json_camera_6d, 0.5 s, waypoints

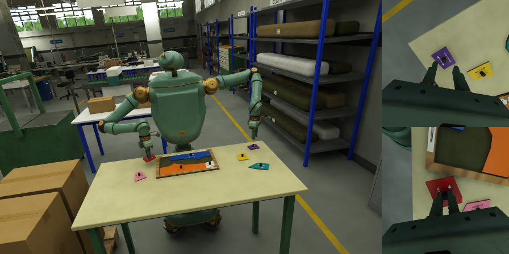R -273 188 1437, 10 91 40, 52 29 -80, 13. L 428 62 1488, 10 92 39, -54 38 -75, 37. Base. Camera 768, -9 -92 -39
{"right": {"position": [-0.273, 0.188, 1.437], "rotation": [0.846, -0.285, 0.450, 0.524, 0.292, -0.800], "gripper": 0.013}, "left": {"position": [0.428, 0.062, 1.488], "rotation": [0.838, 0.136, -0.529, -0.537, 0.377, -0.754], "gripper": 0.037}, "base": [0.000, 0.000, 0.000]}

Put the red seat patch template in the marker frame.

{"right": {"position": [-0.075, 0.184, 1.403], "rotation": [0.940, -0.216, 0.263, 0.325, 0.343, -0.881], "gripper": 0.000}, "left": {"position": [0.428, 0.062, 1.488], "rotation": [0.838, 0.137, -0.528, -0.537, 0.376, -0.755], "gripper": 0.037}, "base": [0.000, 0.000, 0.000]}
